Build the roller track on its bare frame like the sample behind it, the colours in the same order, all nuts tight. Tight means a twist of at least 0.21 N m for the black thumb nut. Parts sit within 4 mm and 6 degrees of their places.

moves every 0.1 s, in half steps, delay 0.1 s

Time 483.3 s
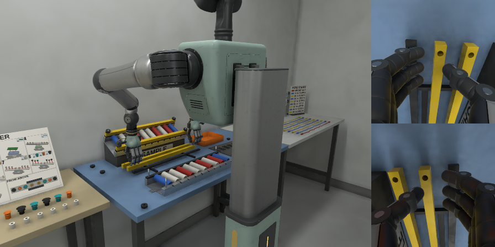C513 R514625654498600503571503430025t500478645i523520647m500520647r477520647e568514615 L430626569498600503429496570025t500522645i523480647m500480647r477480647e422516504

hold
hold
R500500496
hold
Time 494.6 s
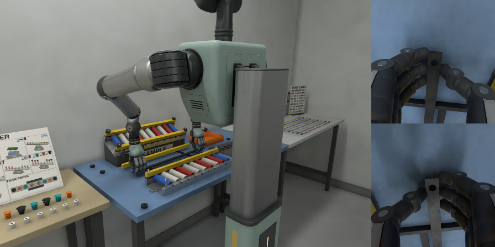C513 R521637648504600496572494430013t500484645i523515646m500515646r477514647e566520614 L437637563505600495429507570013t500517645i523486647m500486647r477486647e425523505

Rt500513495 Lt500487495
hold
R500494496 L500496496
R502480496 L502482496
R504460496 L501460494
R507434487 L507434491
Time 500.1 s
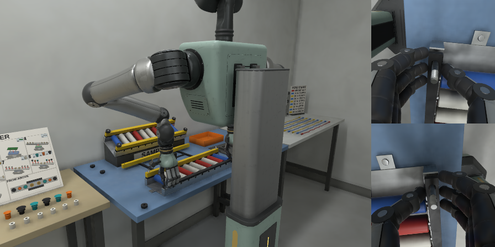C513 R569631593504600496569494428016t500482645i523516647m500516647r477516647e623512600 L481630511504600496431506572016t500519645i523485647m500485647r477485647e416528491

Rt500496500i500505500m500504500r500504500 Lt500504500i500496500m500495500r500495500
Rt500495500 Lt500505500i500496500m500496500
Rt500496500 Lt500503500i500496500m500496500
Rr500502500 L500500498t500501500r500498500
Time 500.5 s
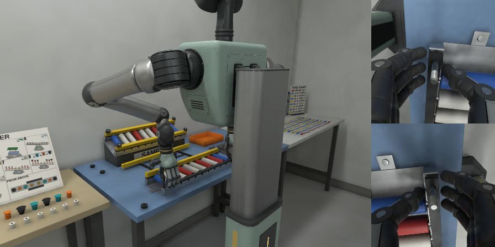C513 R569631593504600496569494428023t500478645i523520647m500519647r477519647e623512600 L481630511504600496431506572024t500522645i523481647m500481647r477481647e416528491

R500484496t500500499 L500486498t500499500
R500460496 L500460496
R494438501500504500500 L498438500500498500500e493454509
R489426505500508500500 L493430509500490500500e493440511
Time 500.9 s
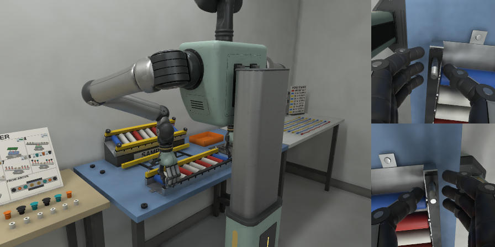C513 R569625593504600495568494427024t500478645i523521647m500520647r477520647e626510598 L481625511504600496431506572025t500522645i523480647m500479647r477480647e415523491

R468440524500520500500r500500499 L483446530500472500500e498432514
R439470551500540500500 L470472560500450500500e499452508
R413492566500556500500 L461494585500432500500e498478502
R399496565500566498500 L456502595500422500500e502498504
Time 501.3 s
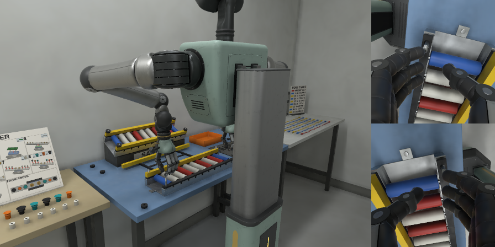C513 R559616601503600495551494414024t500478644i523521647m500520647r477520646e619509603 L477615520505600497414506551025t500522645i523480647m500479647r477480647e414513493

R393496554500574500500 L456502597500418500500
R396496540500578500500 L458498595500420500500
R397496531500582500500 L458496593502420500500
R393498532502584500500 L456496593502418502500
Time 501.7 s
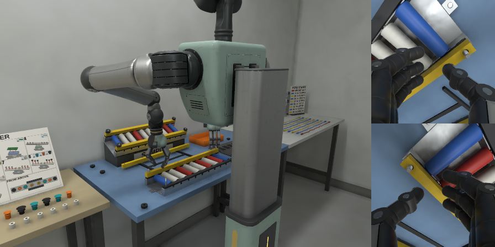C513 R536615612500600493499493400024t500478644i523521647m500520647r477520646e599510612 L467616542506600499400506494025t500522645i523480647m500479647r477480647e415515495

R393500534502582500500 L454498592502420502500
R395498534500578502500e407510516 L456498591502424500500
R413510530500566502500 L464512576502436500500
R442532518502546500500 L477532549502458502500
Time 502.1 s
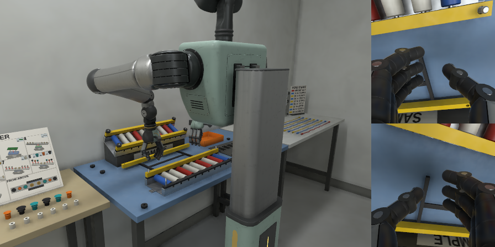C513 R513616620497600494443493418024t500478644i523521647m500520647r477520646e580513615 L457616562505600503421506440025t500522645i523480647m500479647r477480647e420518501

R473552507502524500500 L488552521500478502500
R490560499502510502500 L496562504
R500550496 L500552496
R502524496
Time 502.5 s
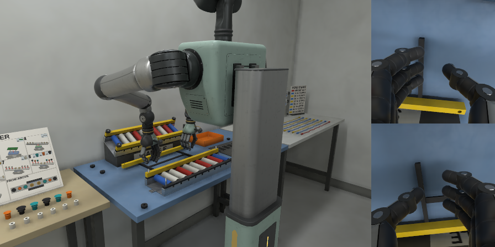C513 R507627621496600495430494429024t500478644i523521647m500520647r477520646e574520614 L455628567504600503430505428025t500522645i523480647m500479647r477480647e424525504

L500504496
L500498498502500500500
hold
R505500508 L505500508
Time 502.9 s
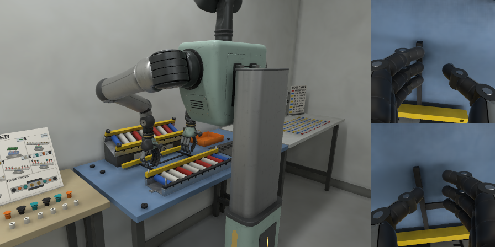C513 R507629621496600496430494429024t500478644i523521647m500520647r477520646e574520614 L455629567504600504430506428025t500522645i523480647m500479647r477480647e424526503

R513508523500498500500 L513506523502500500500
R517518528 L517518530
R512528521 L515530523
R505532510 L507534509
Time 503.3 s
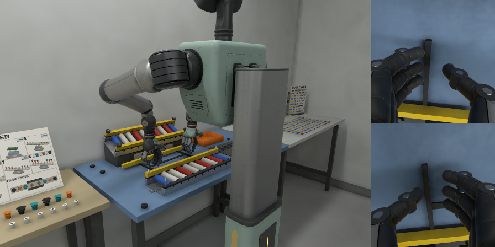C513 R510632626496600496431494428024t500478644i523521647m500520647r477520646e574522614 L457632572504600504430506428025t500522645i523480647m500479647r477480647e430529508

R500532500500500500500 L500530500
R498522496t500502500i500495499m500496499r500497500 L500522496t500496500i500505500m500505500r500505500
R500510496t500504500i500494499m500494499r500496500 L498510496t500495500i500506500m500506500r500507500
R502502498m500495500 Lt500495500i500506500m500506500
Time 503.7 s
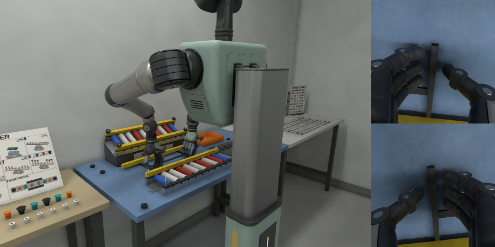C513 R510638627496600495431494428022t500479644i523519647m500519647r477519646e572525613 L457638573504600504430506428022t500521645i523481647m500481647r477481647e432531508

Rt500504500i500495500m500496500r500496500 Lt500495500i500506499m500506499r500507499
Rt500504500i500496500m500496500r500496500 L502500498t500495500i500506499m500506499r500507499
Ri500496500m500495500r500496500 Lt500495500i500506500m500506500r500507500
Rt500504500i500495500r500496500 Lt500495500i500505500m500505500r500501500
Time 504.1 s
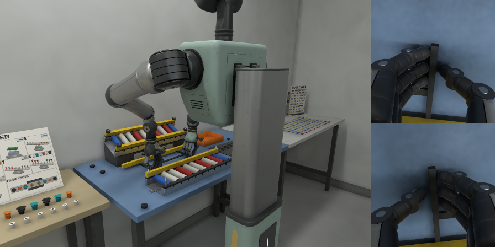C513 R510638627496600496431494428014t500482644i523514646m500514646r477515646e572525613 L458638573504600505430506428011t500516645i523487647m500487647r477488647e432531509

Ri500501500m500501500r500496500 Lt500495500i500499500m500499500
Rt500503501i500501500m500501500r500496500 Lt500496498i500502498m500502498r500504498
Rt500503501r500495500 Lt500492496i500505497m500505497r500508497
Rt500504501r500501500 Lt500489494i500509496m500509496r500511496
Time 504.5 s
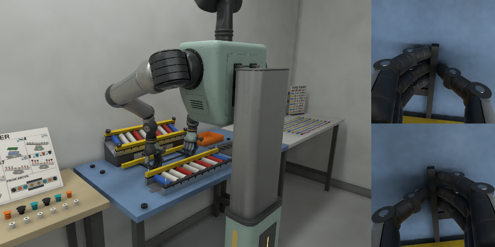C513 R510638627496600496431494428010t500486645i523513647m500513647r477512647e572525613 L458638573504600505430506428007t500513645i523488647m500488647r477488647e432531509

R501500494t500505500 L499500494i500508497m500508497
R505500489t500503498i500498499m500498499r500496498 L501498492500502500500
R510502483500502500500t500506496i500495498m500495498r500492497 L507498487
R517500474500504500500t500510495i500493497m500492497r500489496 L512498483500504500500i500507498r500508497
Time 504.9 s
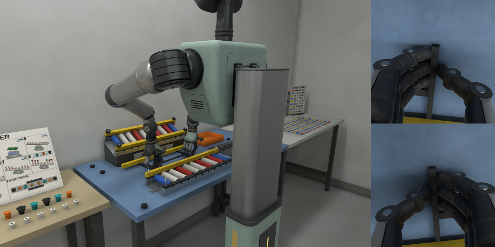C513 R510638626496600496431494428007t500488645i523513647m500513647r477513647e574525613 L458638573504600505430506429005t500513644i523490646m500490646r477490647e431531508

R523500469500504500500i500493498e518498500 L516498478
R523498471500504500500r500491497e518496500 L516498478500504500500
R519498476500504500500t500505498i500498499m500497499r500496499e512498501 L512498481t500494498i500503499m500503499r500504499
R514498480500504500500t500500499i500501500m500501500r500501500 L506498485500502500500t500499500i500500499m500499500r500500501
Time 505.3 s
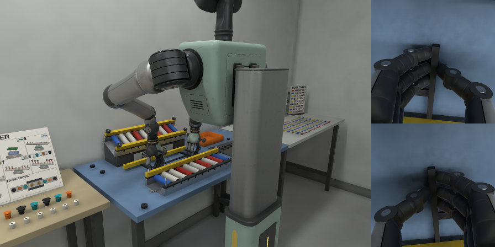C513 R515638621495600496429494430006t500488644i523512646m500511646r477511646e579524614 L461638569504600504428506431005t500513644i523490646m500490646r477490647e430532506

Rt500499500 L503498490t500501500i500499500r500499500
R503498494i500501500m500501500r500501500
Rt500499500i500501500m500501500r500501500 Lt500501500i500499500m500499500r500499499
Rt500498500i500502500m500502500r500501500 Lt500501500
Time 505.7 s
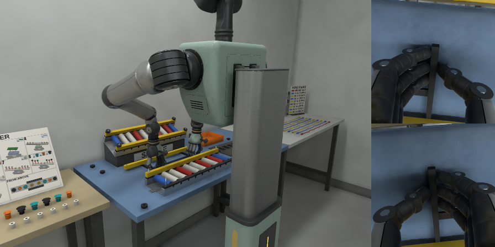C513 R516638619495600496428494431009t500487644i523514646m500514646r477513647e580524613 L461638568504600504427506431009t500514645i523488647m500488646r477488647e429532506

Rt500494500i500505500m500505500r500505500 Lt500506500i500495500m500495500r500495500
Rt500490500i500507500m500507500r500507499 Lt500510500i500492500m500493500r500490500
Rt500489501m500505500r500506500 Lt500511500m500493500r500492500
Rt500490501i500503500m500503500r500504500 Lt500510500
Rt500492501 Lt500508500
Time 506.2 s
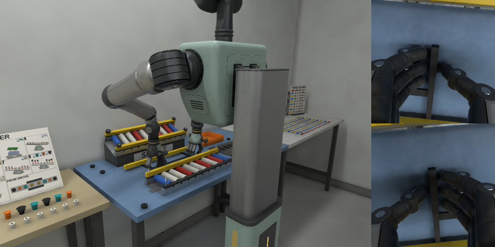C513 R516638619495600496428494431023t500479644i523520646m500519646r477519646e580524613 L462638568504600504427506431023t500522644i523481647m500481646r477480647e429532506

R500484498m500501500 L498484498502502500500
R500460500500496500500 L496460498500504500500r500500499
R501426508502484498500t500501500 L490428497500518502500t500498500
R504396520504462496500t500504500 L479402496498540504500t500495501
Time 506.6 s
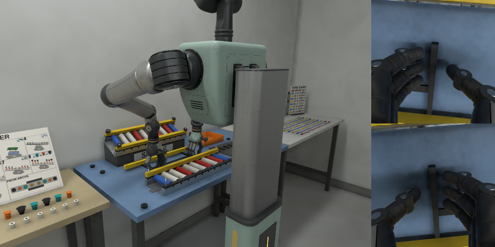C513 R516633620496600496429494429030t500473645i523520646m500520646r477520647e582520614 L461633568504600504425506434031t500528645i523480647m500480647r477479647e427527505

R505400532506442495500 L463406496497558506500t500494500e485420508
R507436544508428495500 L455438497495572507500
R507472547508420495500t500502500 L451470495497578508500
R507490549508418497500e482478504 L449490495499582510500t500499500
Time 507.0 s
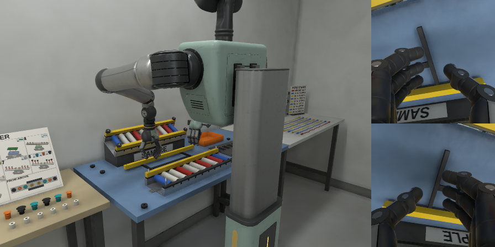C513 R518616628500600500468500405026t500477645i523520646m500520646r477520647e582511615 L453617567501600501403501474025t500523645i523480647m500480647r477479646e424513506

R507498547510420499500 L449498495499582510500
R507498547510418501500 L451498493501582510500
R504510554510418503500 L444508500503580510500
R491532565510420503500 L431532516505578510500
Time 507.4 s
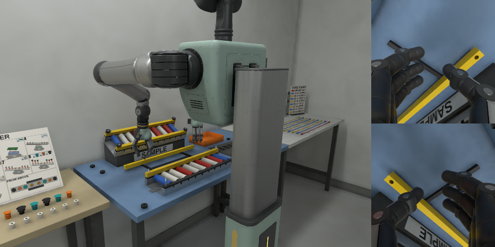C513 R519616640498600505527506404025t500478645i523520646m500520646r477520647e582508615 L442616566494600503406494534025t500522645i523480647m500480647r477479646e422508504

R481548568508432503500 L429546528505570508500e509510511
R476548559506450503500 L441548529505552506500e514516515
R482532538504470504500 L462532520504530504500
R493512513502488502500 L486512504502512502500
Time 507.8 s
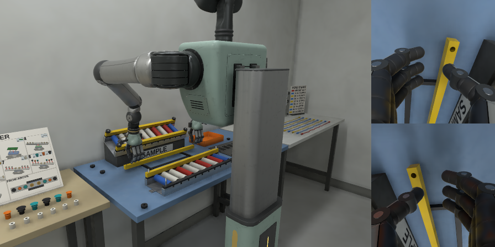C513 R514626654493599508566511425025t500478645i523520646m500521646r477520647e574512616 L428626572492599509430488571025t500522645i523480647m500480647r477479646e423510506

L500498496
hold
R500496496
hold
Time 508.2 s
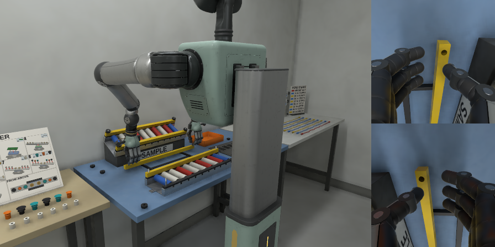C513 R514626654492599508568512427025t500478645i523520646m500521646r477520647e574513616 L427626572492599509433487573025t500522645i523480647m500480647r477479646e423510506

hold
R498500500 L500502498
R498498498
hold
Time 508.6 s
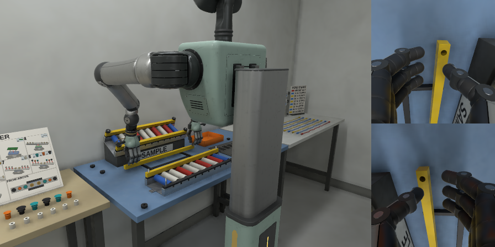C513 R514627655492599508568512427025t500478645i523520646m500521646r477520647e573513615 L427627573492599509432488573025t500522645i523480647m500480647r477479646e424510506

hold
hold
R494508501 L492508503
R491518507502498500500 L487518509
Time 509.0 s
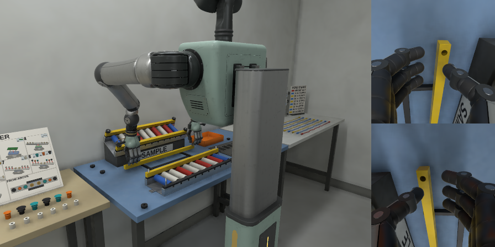C513 R514627655492599509567512427025t500478645i523520646m500521646r477520647e572513615 L427627573492599509432487573025t500522645i523480647m500480647r477479646e424511507

R487526509 L483528510
R487530511t500501500i500499500m500499500r500498500 L483530510t500499500i500502500m500502500r500501500
R491524507t500505500i500496500m500495500r500495500 L490526505500500500500t500495500i500505500m500505500r500504500
R498516500 L496516502
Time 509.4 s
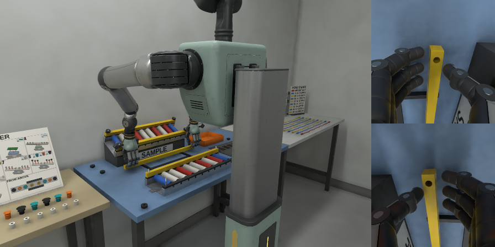C513 R511633657492599509568512428024t500478645i523520646m500520646r477520647e566518615 L424633576492599509432488573024t500522645i523480647m500480647r477480646e427516509

R502506498i500496500m500495500r500495500 L500508498t500495500i500505500m500505500r500504500
Rt500505500i500496500m500495500r500495500 Lt500495500i500505500m500500499r500504500
Rt500499500i500496500m500495500r500499500 Lt500501500i500502500m500499500r500504500
Ri500496500m500501500 Li500500499r500504500
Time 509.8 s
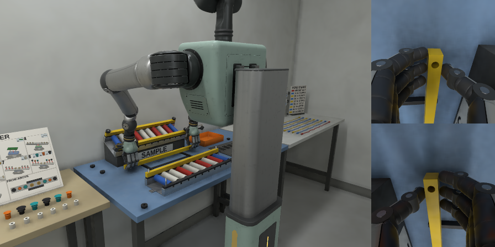C513 R511635658492599509568512428016t500482645i523516646m500516647r477515647e566519614 L423635576492599509432488573016t500518645i523485647m500484647r477484646e428517509

Rt500503499i500499500m500499499r500498499 L500500498t500497499i500502499m500501500r500500499
Rt500510497i500498499m500497498r500495498 Lt500491497i500505498m500503499r500501499
Rt500514495i500496498m500493498r500493498 Lt500486495i500507498m500506498r500504498
Rt500514495i500494498m500493498r500492498 Lt500486495i500508498m500506498r500506498
Ri500494498 Lt500488495
